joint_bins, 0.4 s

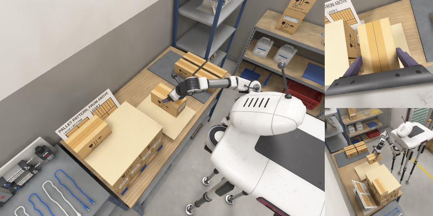R joints 93 112 -46 131 -72 83 53, 601 -68 1250, 57 -2 -82, -3 -100 0, 95. Torso joints 685. Base. Camera 243 481 2081, 34 -45 -83, -80 -60 0

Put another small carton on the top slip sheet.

53 142 136 109 120 167 180 209 127 128 128 128
